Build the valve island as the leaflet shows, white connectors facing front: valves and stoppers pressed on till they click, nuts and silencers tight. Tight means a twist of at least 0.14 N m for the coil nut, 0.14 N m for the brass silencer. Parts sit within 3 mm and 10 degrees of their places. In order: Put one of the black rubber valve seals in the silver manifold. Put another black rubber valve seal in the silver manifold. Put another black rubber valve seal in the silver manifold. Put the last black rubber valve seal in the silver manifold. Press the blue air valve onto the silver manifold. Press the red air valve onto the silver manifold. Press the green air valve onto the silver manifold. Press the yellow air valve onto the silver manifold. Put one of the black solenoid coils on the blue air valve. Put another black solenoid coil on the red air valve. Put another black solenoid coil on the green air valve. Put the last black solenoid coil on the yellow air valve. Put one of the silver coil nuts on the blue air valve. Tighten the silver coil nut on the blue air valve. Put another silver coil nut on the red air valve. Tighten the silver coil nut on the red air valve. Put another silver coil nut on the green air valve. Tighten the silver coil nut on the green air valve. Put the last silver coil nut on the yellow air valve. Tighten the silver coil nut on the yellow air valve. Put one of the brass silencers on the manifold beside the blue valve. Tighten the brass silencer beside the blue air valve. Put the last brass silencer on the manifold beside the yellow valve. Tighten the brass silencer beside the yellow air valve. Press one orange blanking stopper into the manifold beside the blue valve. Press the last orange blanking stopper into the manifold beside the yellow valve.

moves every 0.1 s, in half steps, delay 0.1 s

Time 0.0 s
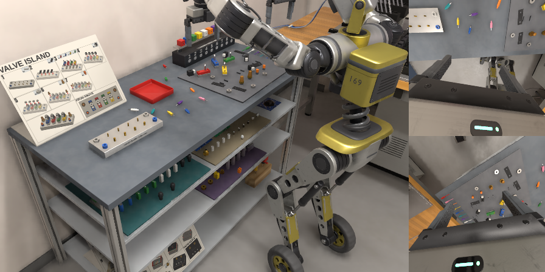C536 R580628638500600500417500444110e644604651 L500625569500600500583500556110e522582501

hold
B500500502
B500500508
B499500516
B499500523
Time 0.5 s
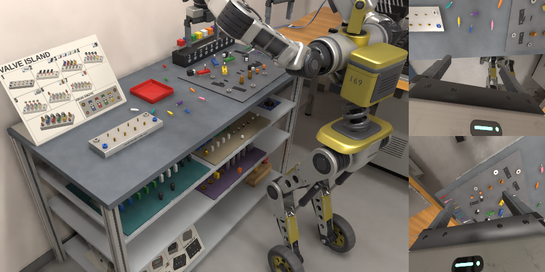C536 R577628637500600500419500442110e641604651 L499625566500600500581500558110e523582498

R499500498 L499500498 B499500531
L499500498 B499500538
B498500545
B498500551
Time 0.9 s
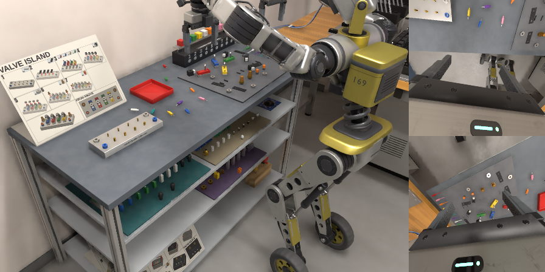C536 R569628631500600500424500434110e633604651 L498625552500600500575500566110e527582490

R499500498 B498500557
B497500562
L499500498 B497500567
L501500497 B497500571
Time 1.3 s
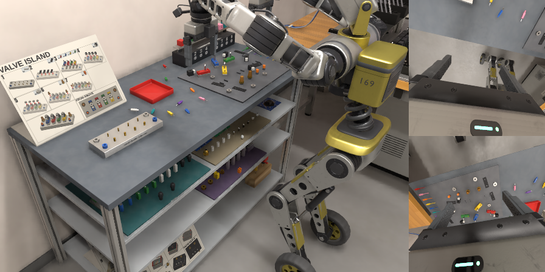C536 R553628614500600500440500420110e610604647 L500625523500600500560500580110e543582466

B497499575
B497499578
R500498500 B497500579
B497500580
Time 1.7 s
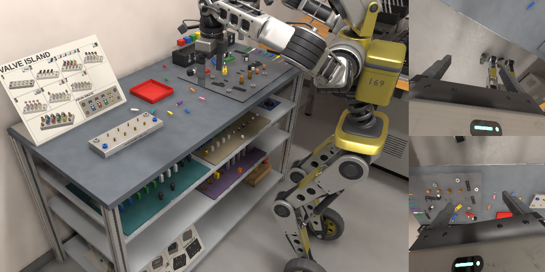C536 R541628595500600500458500409110e592604641 L508625495500600500542500591110e558582450

B497500582
B497500582
B497500580
B497500578
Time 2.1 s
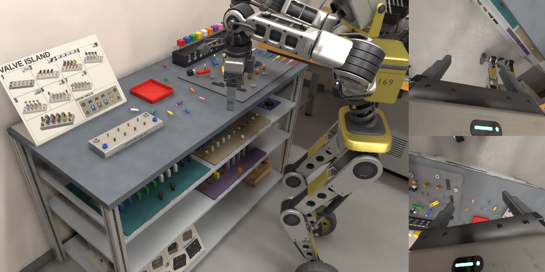C536 R531628566500600500485500401110e565604622 L527625460500600500515500599110e592582430

B497500576
B497499574
B497499570
B497500565
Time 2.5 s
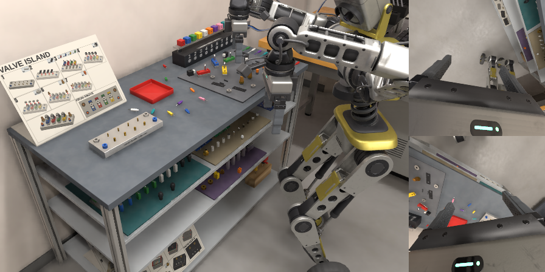C536 R529628544500600500505500400110e553604608 L547625440500600500495500600110e613582424

B498500560
B498500554
B498500548
R501500502 B498500542
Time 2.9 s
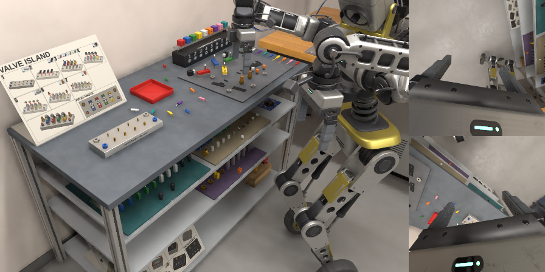C536 R531628524500600500523500403110e543604591 L568625425500600500477500597110e636582422

B499500535
L498500501 B499500527
B499500520
R499500503 B500500512
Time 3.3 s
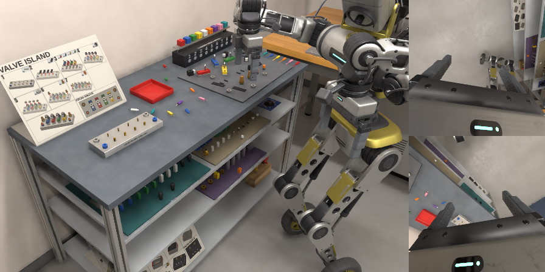C536 R534628514500600500532500405110e539604580 L580625419500600500467500595110e650582422

L498500501 B500500505
L496500502
hold
hold
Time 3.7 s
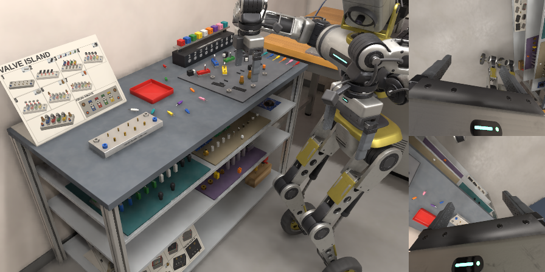C536 R534628513500600500534500406110e538604578 L581625418500600500466500594110e653582423

hold
R502506519500510500460e499494522
R503510542501524502460e499486548
R504516570502540504460e505474583
R507522593502552504460e514468607
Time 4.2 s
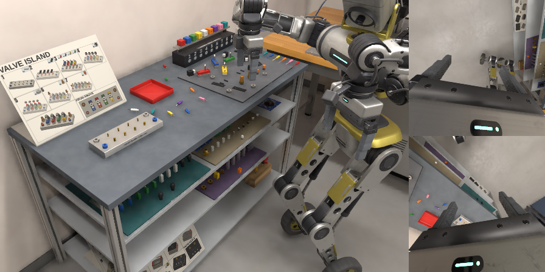C536 R535629517499600500525501403080e538602584 L581625418500600500466500594110e653582423

R511522602501558502466e526466615
R511520602501558502500e530482609
R508522605501558502500e529506603
R506526606500560504500e533520601
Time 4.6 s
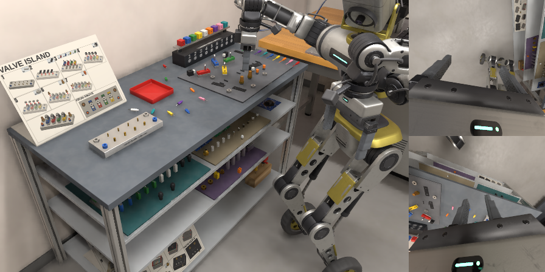C536 R536634539497600502483501401036e542596608 L582625418500600500466500594110e653582423

R506528604500560504500e539524596
R506526604502560504500
R509526603502558504500
R511526602500558504500
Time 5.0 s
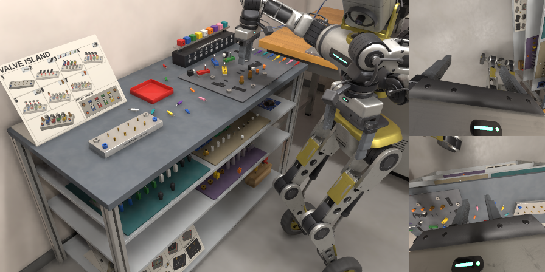C536 R537640562495600503441500419036e551602630 L582625418500600500466500594110e653582423

R510524605499560507500
R511524606501560506500
R509524607500558504500
R508522605498558505500
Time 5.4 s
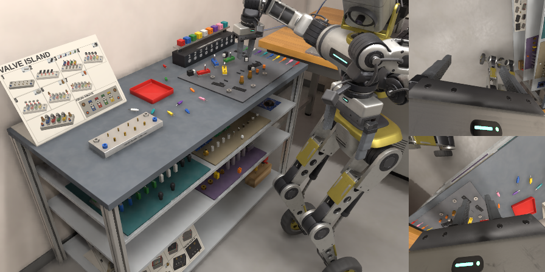C536 R540647588492600505409495459036e570615652 L582625418500600500466500594110e653582423

R508522605499558507500
R510524605499558507500
R510526605496558506500
R511526606496558506500
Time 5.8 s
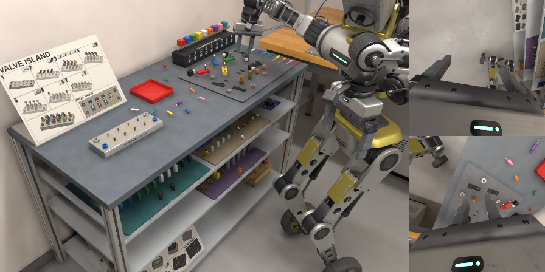C536 R542652612490599506401490503036e591627661 L582625418500600500466500594110e653582423

R511524606497560508500e594522512
R510522605497560508500e597496508
R511524606497558508500e592480502
R511526606497558508500e584470497
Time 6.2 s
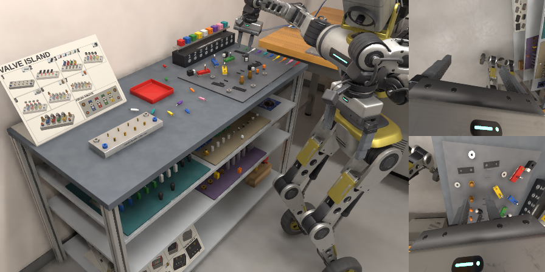C536 R543657633488599507410486542036e607629663 L582625418500600500466500594110e653582423

R510524605498558510500e571472493
R509522603496558511500e551488491
R507522603493558509500e536502493
R506522606493558509500e524506494
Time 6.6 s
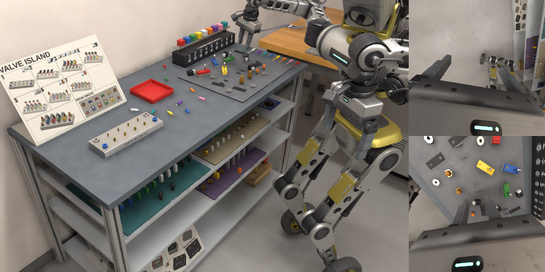C536 R546662656486598510439483577036e623624662 L582625418500600500466500594110e653582423

R508522605495558509500e514510496
R507522602494558511500
R507524602494558511500
R507526603494558511500
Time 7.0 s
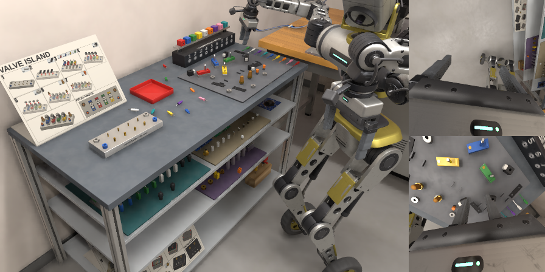C536 R547667680484598511480486597036e626626662 L582625418500600500466500594110e653582423

R507526602491556510500e482512503
R506524600492556512500e476516504
R506526600492558512500e469512505
R508528599491556510500e457506507
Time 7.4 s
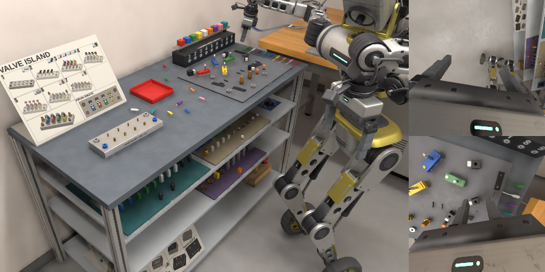C536 R549673705481597513530493595036e621628662 L581625418500600500466500594110e653581423

R506532580495544509500e461510506
R502534556496530506500e467506503
R499530529498516505500e481506502
R497524508
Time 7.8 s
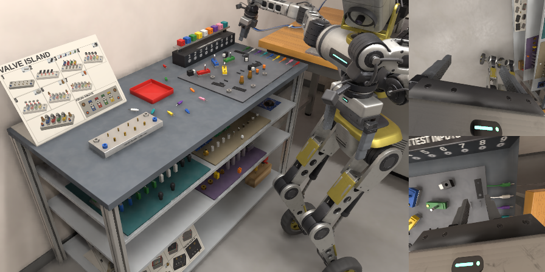C536 R551680720480597514556500583036e615629663 L582625418500600500466500594110e653582423

R498514501
hold
hold
hold
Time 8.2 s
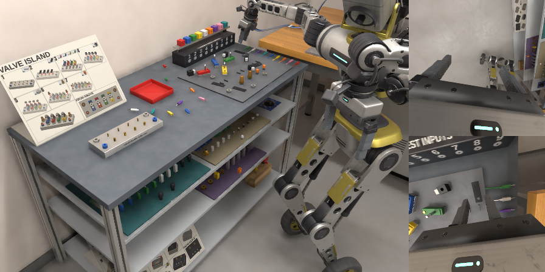C536 R551683722479597515558500581036e614630663 L582625418500600500466500594110e653582423

R494518502
R491542508
R487560510
R485568511
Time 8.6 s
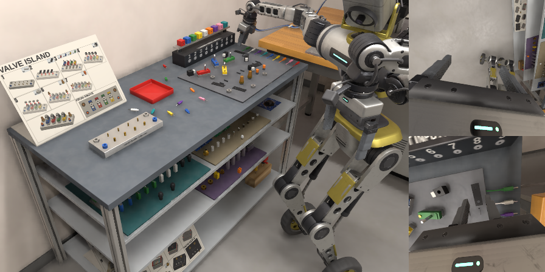C536 R549691723479597514558500581036e610632663 L582625418500600500466500594110e653582423

R491554508
R493532505
R499514503
hold
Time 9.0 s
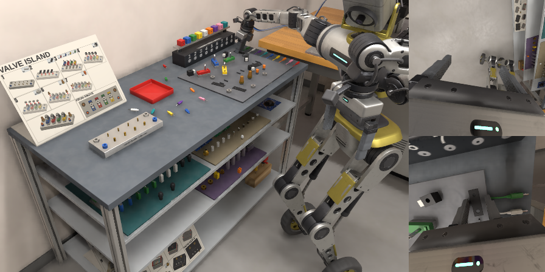C536 R548699724479597515558500581036e606634663 L582625418500600500466500594110e653582423

hold
hold
R498508501500500500480
hold
hold
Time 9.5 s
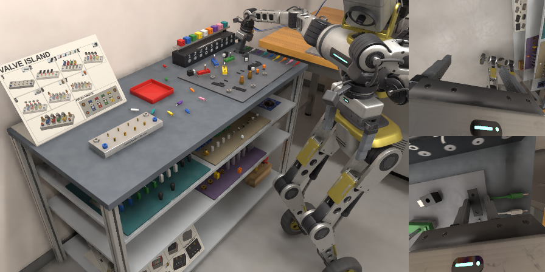C536 R548699724479597515558500581021e606634663 L582625418500600500466500594110e653582423

R501508502
hold
R501508502500500500494
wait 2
R500488500e502502504
R498464501e509496501
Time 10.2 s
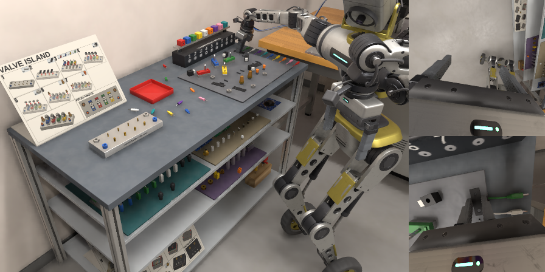C536 R548699724479597515558500582021e606634663 L582625418500600500466500594110e653582423

R497430497e512484502
R497410488499498498500
R490428456501490497500
R481458421503484497500
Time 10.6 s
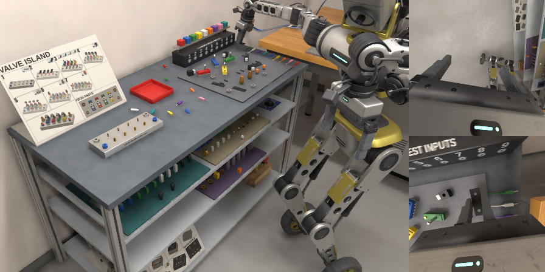C536 R546682720479597515555499583021e611630663 L582625418500600500466500594110e653582423

R475482402503480497500
R473496392503478497500e535504496
R475502391501476497500e524510496
R476502393501476497500
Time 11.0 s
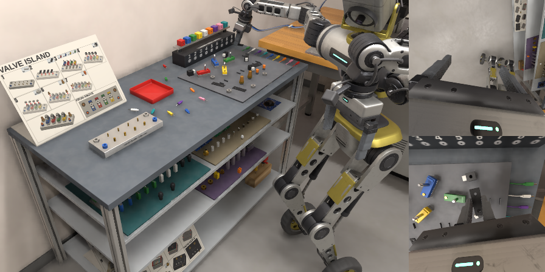C536 R541680700479597515543495590021e618629663 L582625418500600500466500594110e653582423

R476502393503476497500
R475502391503476497500
R475502391501478497500e490498502
R476504393501478497500e484504503
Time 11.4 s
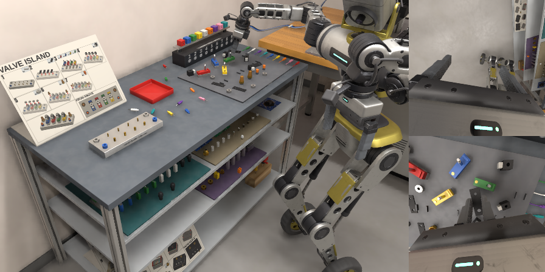C536 R536680677478597514526492596021e620628663 L582625418500600500466500594110e653581423

R475504396503476497500e471500504
R472502394503476497500e463492505
R471500393503478497500e450492504
R473498392504478498500e447492503
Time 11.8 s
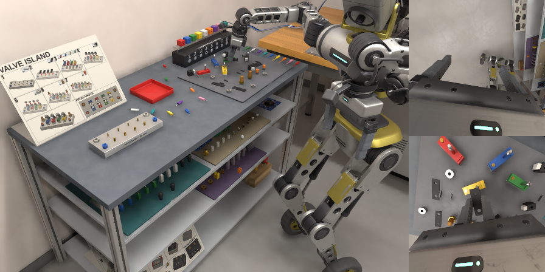C536 R530680650478597512507489599021e611628664 L582625418500600500466500594110e653582423

R474500394504476498500e439494500
R475502397501478497500
R474500398501478497500
R475500402504478498500
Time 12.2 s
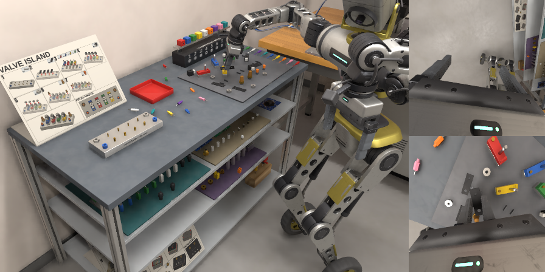C536 R525680630478597511492487599021e600626663 L582625418500600500466500594110e653582423

R482500423504484498500
R489500448502488499500
R493500475
hold
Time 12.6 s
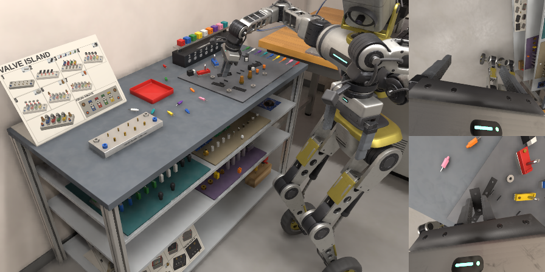C536 R522680615477597511480484597021e586624660 L581625418500600500466500594110e653582423

R500500500
hold
B500500501
B500500509
B500500524
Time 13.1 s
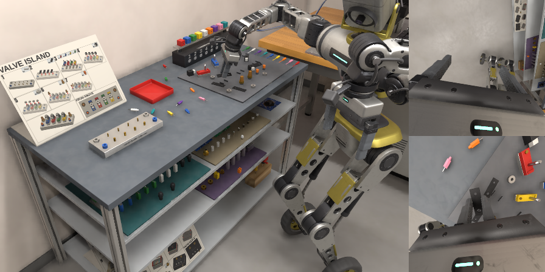C536 R521680614477597511480485597021e585624660 L582625418500600500466500594110e653582423

R499498498 L502500499 B500500541
R498498496 B500500554
B500500562
L502500499 B500500564
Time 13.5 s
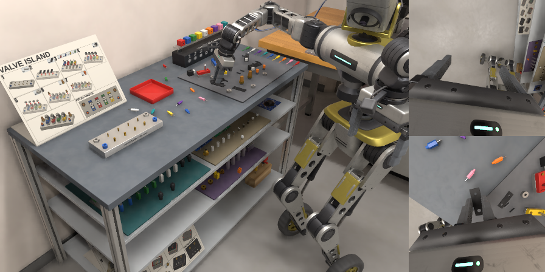C536 R512680597476597507467485593021e572624653 L599625411500600500453500588110e666582425

R500500500 B500500561
B500500553
B500500540
L498500501 B500500523
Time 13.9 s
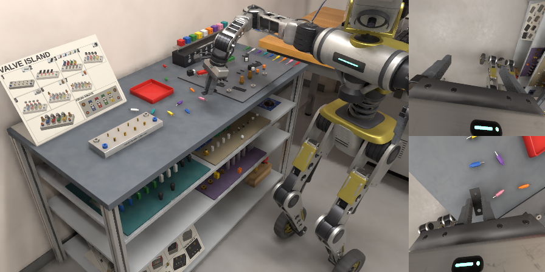C536 R505680574475597503451484586021e552624638 L623625406500600500438500579110e688582432

R501500502 B501500507
R502500504 L496500500 B507500499
B517500499
R497502499 B527500500
